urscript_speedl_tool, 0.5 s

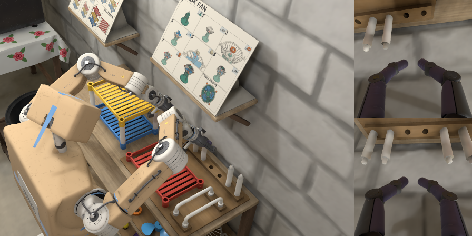R 194 1303 1247, 58 74 33, -49 0 87, 16, tips 0 -16 146, 0 16 147. L 60 1306 1442, 58 75 33, -49 -1 87, 16, tips 0 17 146, 0 -16 147. Base. Camera 1528, 3 68 73, 100 -4 0

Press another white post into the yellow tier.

speedl(in_tool([0.000, 0.002, -0.001, 0.00, 0.00, 0.00]), a=5) # right
rq_move(222) # right
set_thumb([0.000, 0.000, 0.000]) # right
set_index([0.000, 0.000, 0.000]) # right
speedl(in_tool([0.000, 0.002, 0.000, 0.00, 0.00, 0.00]), a=5) # left
rq_move(222) # left
set_thumb([0.000, 0.000, 0.000]) # left
set_index([0.000, 0.000, 0.000]) # left
set_base([0.023, -0.137, -0.004])
